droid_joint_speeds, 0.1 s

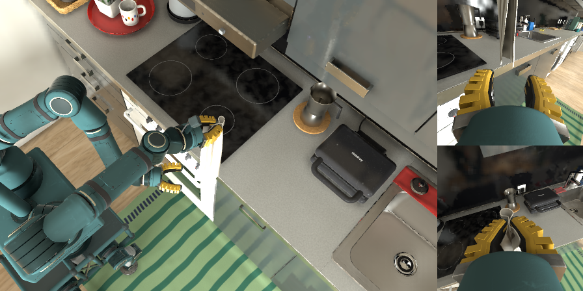R joints -42 -10 -43 117 72 -20 87, 559 -350 1283, 92 -20 -34, -21 -98 0, 0. L joints -39 64 8 117 4 -69 153, 458 -287 964, 70 -70 -14, -71 -70 -7, 52. Torso joints 98. Camera 170 -710 2226, 34 30 -89, 71 -71 3

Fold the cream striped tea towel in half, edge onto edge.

[0.00, 0.00, 0.00, 0.00, 0.00, 0.00, 0.00, 1.00, 0.00, 0.00, 0.00, 0.00, 0.00, 0.00, 0.00, 0.42, 0.000]
